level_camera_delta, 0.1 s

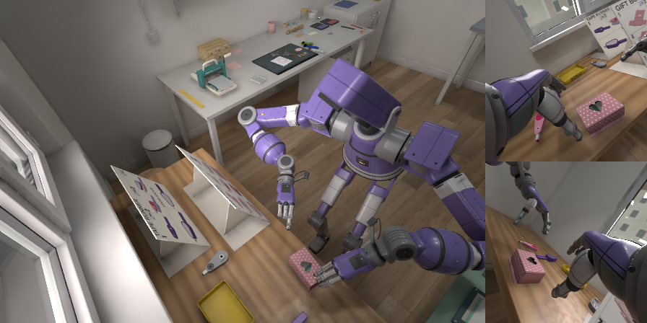R 93 875 509, -9 77 -64, -11 -64 -76, 57, tips 15 -2 124, 15 96 126, 6 43 74, -10 40 66. L 207 862 326, -28 95 11, 89 22 39, 96, tips 15 9 124, 21 -102 125, 4 -102 125, -13 -103 122. Base. Camera 1001, -6 73 69, 100 9 0

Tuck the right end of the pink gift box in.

R500500500500500500499t500500500i500500500m500500500r500500499 L505497496499501501499t500500500i500500500m500500500r500500500 B500500500
